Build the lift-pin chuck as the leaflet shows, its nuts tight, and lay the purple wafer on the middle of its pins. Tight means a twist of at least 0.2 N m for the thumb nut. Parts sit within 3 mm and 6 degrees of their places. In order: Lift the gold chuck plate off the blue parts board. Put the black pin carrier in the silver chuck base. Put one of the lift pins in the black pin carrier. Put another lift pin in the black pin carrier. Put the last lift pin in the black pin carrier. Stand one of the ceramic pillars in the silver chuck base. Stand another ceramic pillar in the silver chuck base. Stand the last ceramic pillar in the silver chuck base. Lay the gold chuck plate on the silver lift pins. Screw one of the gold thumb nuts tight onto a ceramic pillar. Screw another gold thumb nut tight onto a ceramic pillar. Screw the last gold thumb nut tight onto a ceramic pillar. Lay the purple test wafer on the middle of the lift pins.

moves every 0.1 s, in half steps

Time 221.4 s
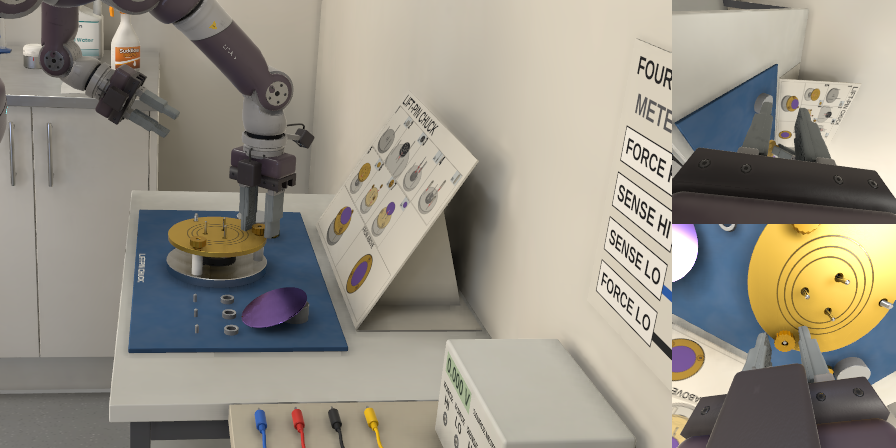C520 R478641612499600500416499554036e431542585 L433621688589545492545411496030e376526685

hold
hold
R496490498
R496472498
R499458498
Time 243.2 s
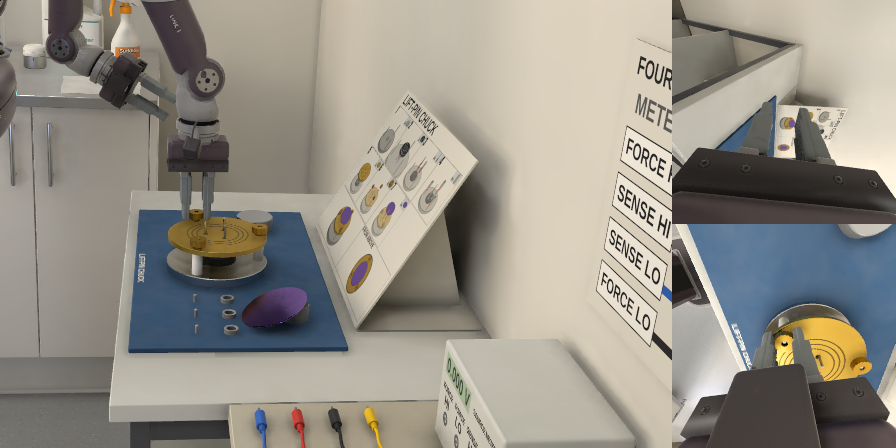C520 R451641623499600500600501509023e418525606 L429621717589545492545411496030e372526714

R498498497501622502500
R498498497501622502500
R498498497500620500500
R498498497500620500500
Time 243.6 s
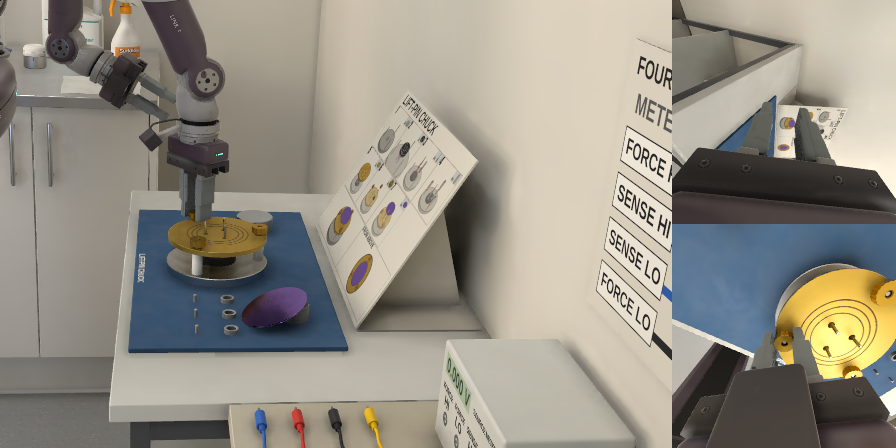C520 R451641623499600500570500428023e418526605 L428621717589545492545411496030e372526714

R498498497501622502500
R498498497501622502500
R498498497500622500500
R498498497500620500500
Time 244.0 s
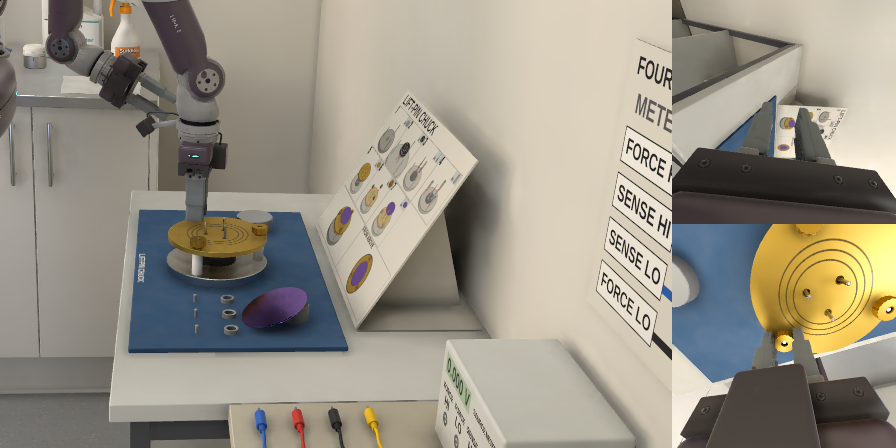C520 R451641623499600500487500401023e418526605 L428621717589545492545411496030e372526714

R498498497500620500500
R496498498500620500500
R496498498500622500500
R497498499501622502500
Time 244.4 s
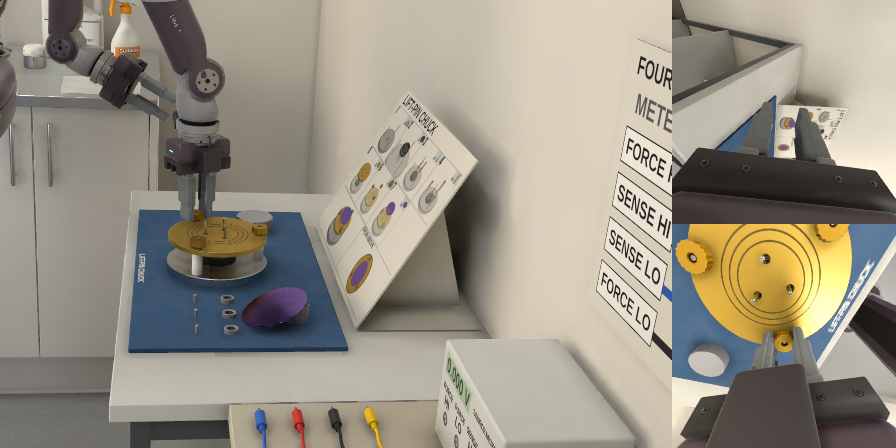C520 R451641623499600500415499448023e418525606 L429621717589545492545411496030e372526714

R499498498501620502500
R499498498500620500500
R499498498500622500500
R499498498500622500500
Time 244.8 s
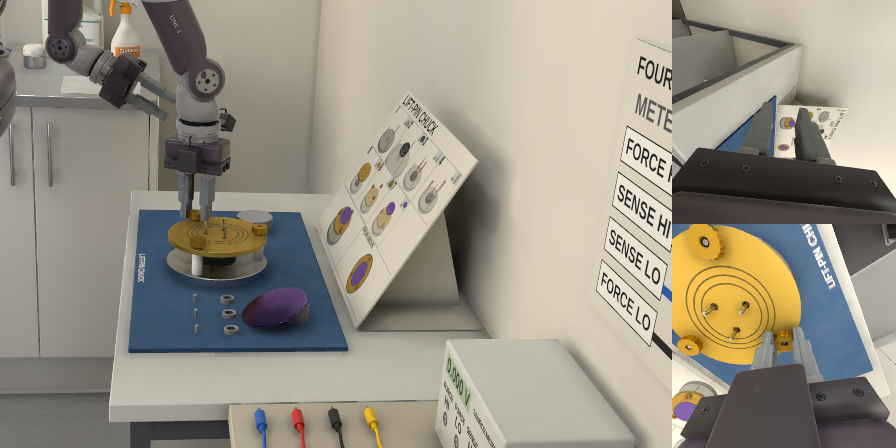C520 R451641623499600500403499523023e418526605 L428621717589545492545411496030e372526714

R499498498500612500500
R499498498500570500500
R499498498500526500500
hold
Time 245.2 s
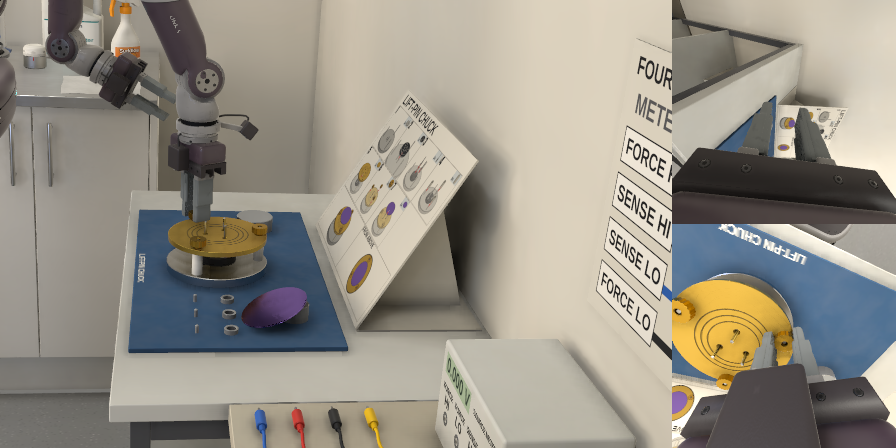C520 R451641623499600500437500577023e418526606 L428621717589545492545411496030e372526714

hold
R499498498500450500511
R499498498500400500500
R498498497500380500500
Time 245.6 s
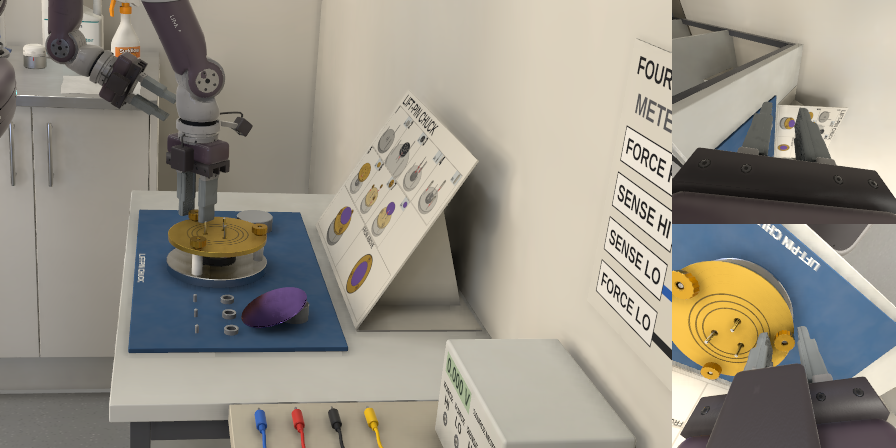C520 R451641623499600500414499551034e418526606 L428621717589545492545411496030e372526714

R496500498500380500500
R496500498500380500500
R498498497500378500500
R499498498502378499500
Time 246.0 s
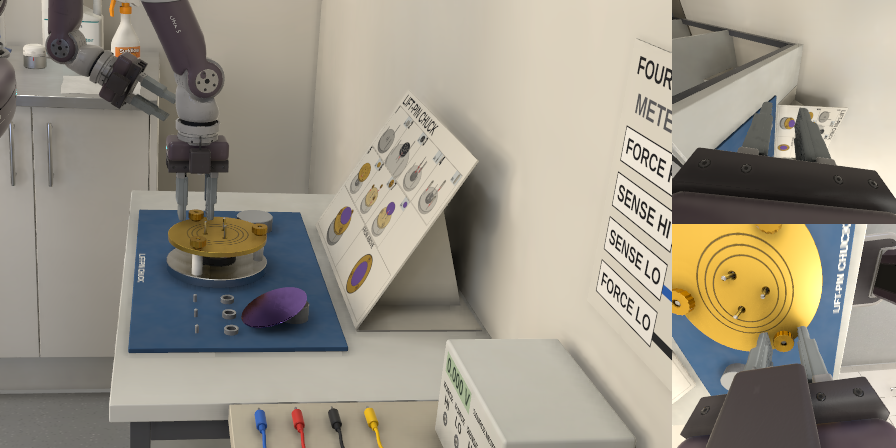C520 R451641623499600500403499476034e418526606 L428621717589545492545411496030e372526714

R499498498502378499500
R498498497500380500500
R498498497500380500500
R499498498500380500500
